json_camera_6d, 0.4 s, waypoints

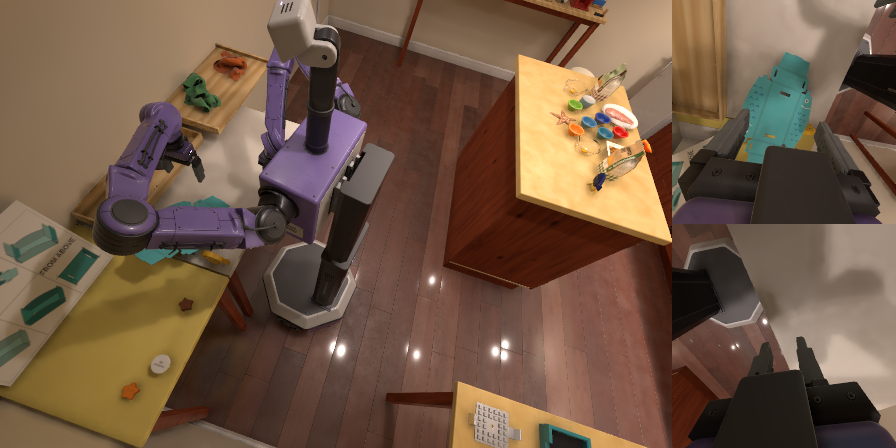R -259 -190 1219, -22 44 87, -87 -49 2, 36. L -470 -161 943, -14 50 86, 96 29 -2, 94. Base. Camera 1865, 13 -49 -86
{"right": {"position": [-0.259, -0.190, 1.219], "rotation": [-0.431, 0.757, -0.491, -0.874, -0.485, 0.020], "gripper": 0.036}, "left": {"position": [-0.470, -0.161, 0.943], "rotation": [0.261, -0.816, 0.516, 0.956, 0.293, -0.019], "gripper": 0.094}, "base": [0.000, 0.000, 0.000]}

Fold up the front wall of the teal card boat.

{"right": {"position": [-0.259, -0.190, 1.219], "rotation": [-0.431, 0.757, -0.490, -0.874, -0.485, 0.020], "gripper": 0.036}, "left": {"position": [-0.446, -0.134, 1.120], "rotation": [0.447, -0.746, 0.493, 0.877, 0.474, -0.077], "gripper": 0.094}, "base": [0.000, 0.000, -0.001]}
